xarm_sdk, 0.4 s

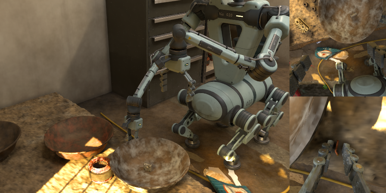R 619 -186 181, 13 3 -99, 12 -99 -2, 22. L 625 102 563, 0 0 -100, 0 -100 0, 116. Camera 1383 747 1025, -61 -67 -42, -73 68 -1
right.set_servo_cartesian([619.0, -186.2, 180.8, -179.0, -7.7, 7.0])
right.set_gripper_position(163)
left.set_servo_cartesian([624.7, 101.7, 563.4, 180.0, 0.0, 0.0])
left.set_gripper_position(850)

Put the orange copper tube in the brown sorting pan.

right.set_servo_cartesian([619.2, -185.3, 179.6, -178.5, -7.8, 7.0])
right.set_gripper_position(10)
left.set_servo_cartesian([624.8, 101.6, 563.5, 180.0, 0.0, 0.0])
